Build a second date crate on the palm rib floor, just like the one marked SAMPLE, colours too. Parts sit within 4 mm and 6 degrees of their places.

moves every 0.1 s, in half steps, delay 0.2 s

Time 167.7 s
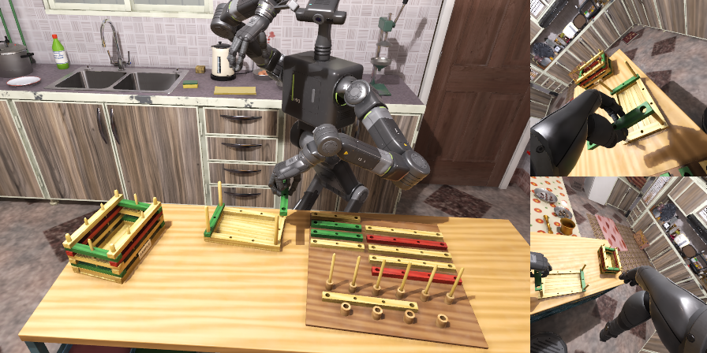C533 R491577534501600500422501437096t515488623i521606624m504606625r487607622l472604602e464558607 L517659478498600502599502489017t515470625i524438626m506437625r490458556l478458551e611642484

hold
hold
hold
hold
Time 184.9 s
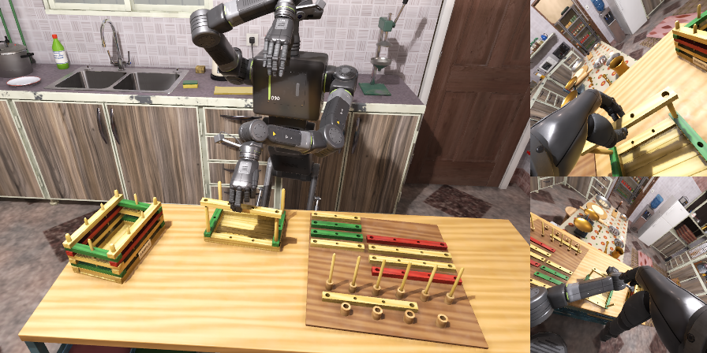C533 R515577525500600501474501403096t515488623i521606624m504606625r487607622l472604602e451558569 L483663463496600494519507598018t515469625i523437625m506436625r490458556l478459551e556640527

hold
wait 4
L504496502
hold
hold
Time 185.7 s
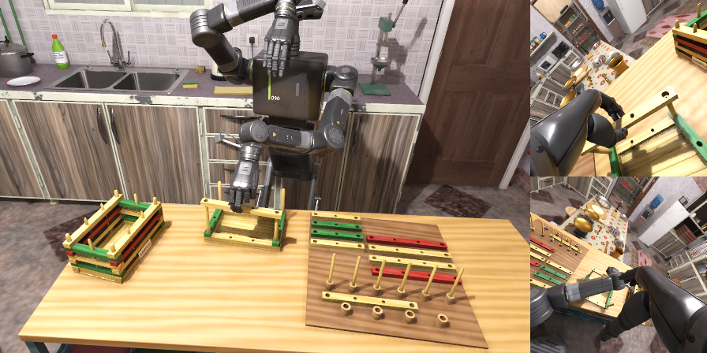C533 R515577525500600501474501403096t515488623i521606624m504606625r487607622l472604602e451558569 L483663463496600494519506598018t515469625i523437625m506436625r490458556l478459551e556640527

hold
L501506503
L501514503
L501512503
hold
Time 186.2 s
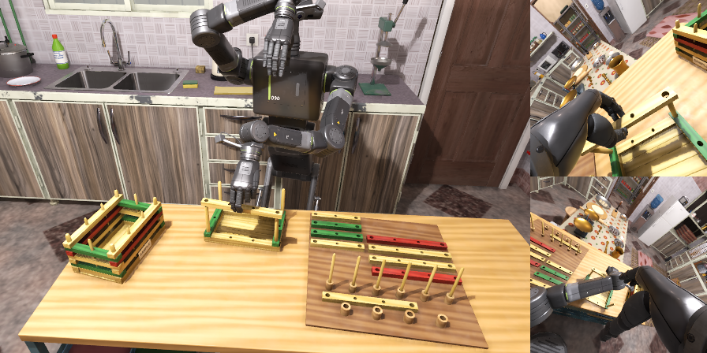C533 R515577525500600501474501403096t515488623i521606624m504606625r487607622l472604602e451558569 L483663463496600494519506598018t515469625i523437625m506436625r490458556l478459551e556640527

hold
hold
L499494502499498497500
L497490501497496497500e495484496
R501498503 Le498484495
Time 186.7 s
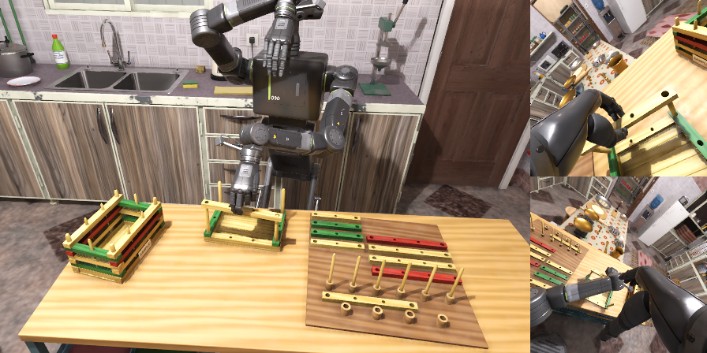C533 R515577525500600501474501403096t515488623i521606624m504606625r487607622l472604602e451558569 L483665463496600494519506598018t515469625i523437625m506436625r490458556l478459551e556641528

hold
hold
hold
hold
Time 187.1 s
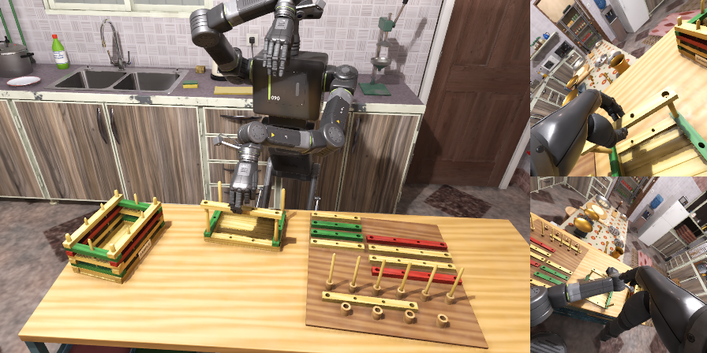C533 R515577525501600501474501403096t515488623i521606624m504606625r487607622l472604602e451558569 L483664463498600493518507598018t515469625i523437625m506436625r490458556l478459551e556639527

hold
hold
L501500503501500498500
L501504503502500496500
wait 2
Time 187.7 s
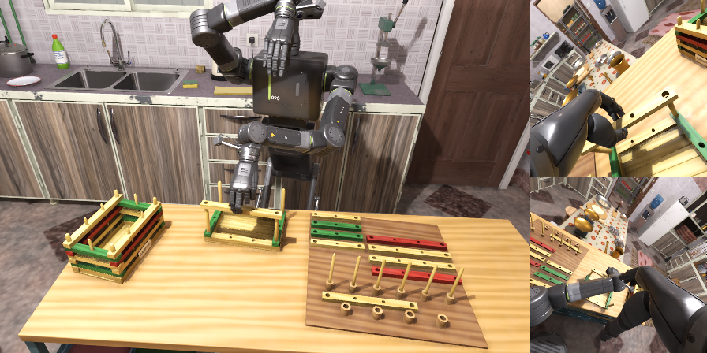C533 R515577525500600501474501403096t515488623i521606624m504606625r487607622l472604602e451558569 L483664463498600493518507598018t515469625i523437625m506436625r490458556l478459551e556639527

hold
L501514503498500499500
L501532503
L501548503
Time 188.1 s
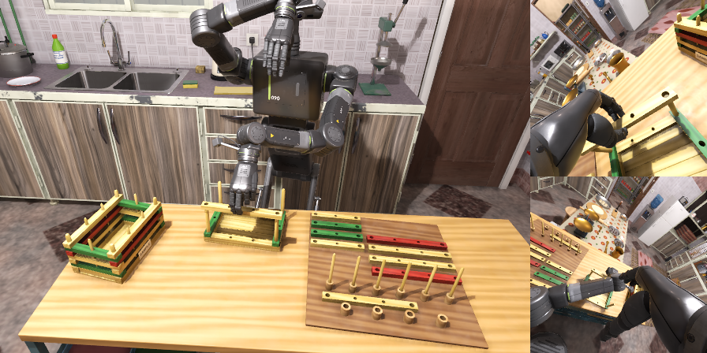C533 R515577525501600501474501403096t515488623i521606624m504606625r487607622l472604602e451558569 L483665463499600494518506598018t515469625i523437625m506436625r490458556l478459551e555639527

L502550501
L499558502
L499560502
L499558502
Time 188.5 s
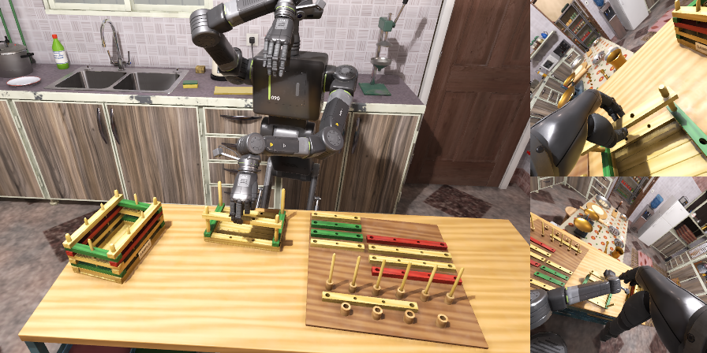C533 R515577525500600501474501403096t515488623i521606624m504606625r487607622l472604602e451558569 L483675463500600493518506598018t515469625i523437625m506436625r490458556l478459551e556643529

L499548502e503510503
L499534502e506500496
L502518501e507496494
L502508501e503498499
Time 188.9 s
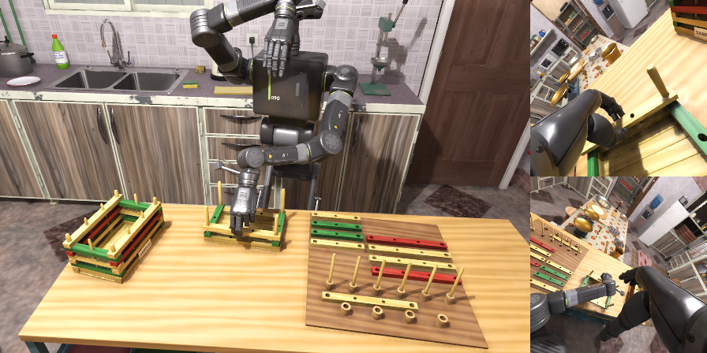C533 R515577525501600501474501403096t515488623i521606624m504606625r487607622l472604602e451558569 L482687463500600493518506598018t515469625i523437625m506436625r490458556l478459551e556647531

Le500498500
hold
hold
Lt501491498i499505499m500504499
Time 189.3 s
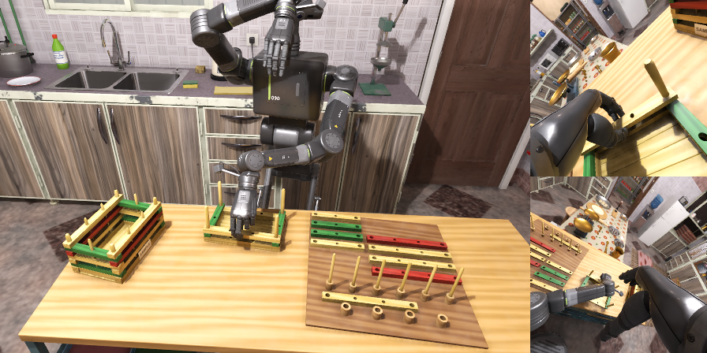C533 R515577526500600501474501403096t515488623i521606624m504606625r487607622l472604602e451558569 L482688463500600493518507598017t515469625i523437625m506436625r490458556l478459551e556647530

Lt500497500i500502500m500501500
Lt500501500i500499500m500499500
Lt500501500i500499500m500499500
Lt500502500i500498500m500498500
L501498503t500502500i500497500m500497500
Lt500506500i500494500m500494500r500501501l500501501
Lt500506500r500503503l501502503
